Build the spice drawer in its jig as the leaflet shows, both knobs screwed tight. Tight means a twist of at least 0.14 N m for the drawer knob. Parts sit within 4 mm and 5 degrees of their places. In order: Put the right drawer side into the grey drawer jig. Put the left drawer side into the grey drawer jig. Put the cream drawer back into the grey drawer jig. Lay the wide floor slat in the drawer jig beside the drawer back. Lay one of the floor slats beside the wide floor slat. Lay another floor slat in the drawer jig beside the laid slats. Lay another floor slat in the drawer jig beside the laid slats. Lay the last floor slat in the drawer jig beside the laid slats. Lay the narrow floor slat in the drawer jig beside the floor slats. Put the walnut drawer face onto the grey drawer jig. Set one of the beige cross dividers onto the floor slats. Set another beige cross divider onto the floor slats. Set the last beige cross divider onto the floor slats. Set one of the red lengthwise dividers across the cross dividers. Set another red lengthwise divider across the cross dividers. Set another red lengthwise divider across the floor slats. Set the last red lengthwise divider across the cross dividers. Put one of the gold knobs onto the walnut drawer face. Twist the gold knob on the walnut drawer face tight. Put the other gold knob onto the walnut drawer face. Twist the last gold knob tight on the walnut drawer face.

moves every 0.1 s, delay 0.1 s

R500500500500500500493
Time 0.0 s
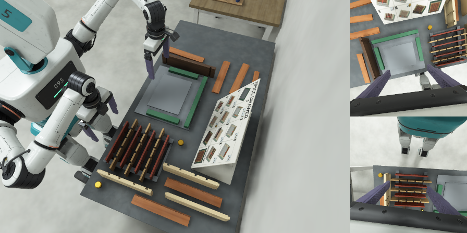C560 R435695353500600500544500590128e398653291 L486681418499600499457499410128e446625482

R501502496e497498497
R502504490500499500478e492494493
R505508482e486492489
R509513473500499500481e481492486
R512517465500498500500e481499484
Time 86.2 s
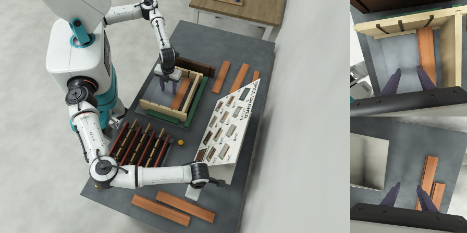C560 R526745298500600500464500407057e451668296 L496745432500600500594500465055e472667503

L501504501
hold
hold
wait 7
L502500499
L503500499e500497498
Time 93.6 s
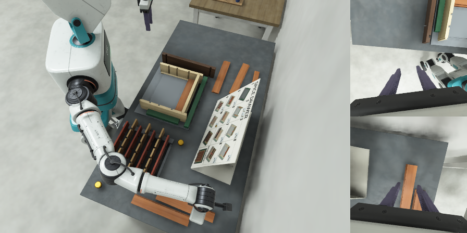C560 R529745278500600500464500407057e457669300 L465709525500600498485498401055e405666562

L492499523501508500500
L494499517501506500500
L496499511501504500500
L498499506
L500500502500500501503
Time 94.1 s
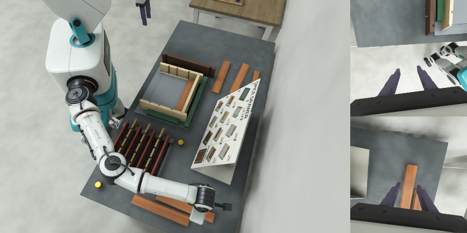C560 R529745278500600500464500407057e457669300 L461708535500600499473499404059e397667562

hold
L500500500500500500500
hold
L500500500500500500496
hold
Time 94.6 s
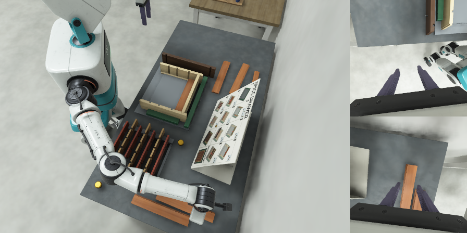C560 R529745278500600500464500407057e457669300 L461708535500600499473499404062e396667562

hold
hold
hold
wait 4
R500505500e500506500 Le502505500
R500510500500500500503
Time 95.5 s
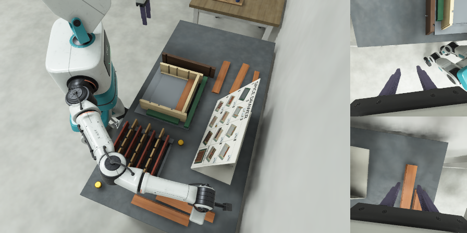C560 R529745278500600500464500407057e457669300 L461708535499600499473499404056e397667562

R500511500
R500509500
R499508500
R500505500500501500496
R501503500
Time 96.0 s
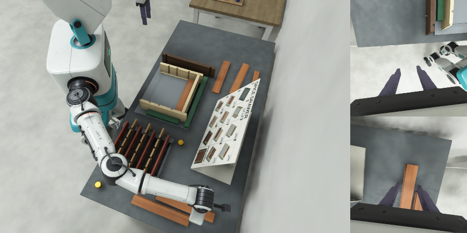C560 R529750278500600500464500407060e457672300 L461708535499600499473499404056e397669562

R500501500500500500500
R500500500500499500506
hold
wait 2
R500501500
R500502500
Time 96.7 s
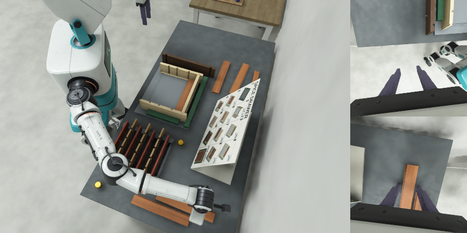C560 R529751278500600500464500407056e457672300 L461708535499600499473499404056e397669562

R500502500
R499502500
R499502500
R500502500
R500502500
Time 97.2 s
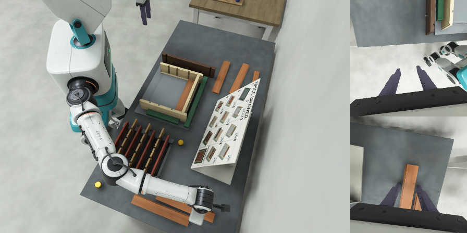C560 R529752278500600500464500407056e457672300 L461708535499600499473499404056e397669562

R500502500
R500502500
hold
R500501501
R500502500
R500500500
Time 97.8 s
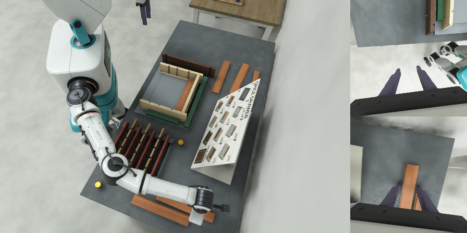C560 R529752278500600500464500407056e457672300 L461708535499600499473499404056e397669562

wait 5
R500500500500500500460
R500500500500501500460
R500500500500501500460
R500500500500500500460
R500500500500500500490
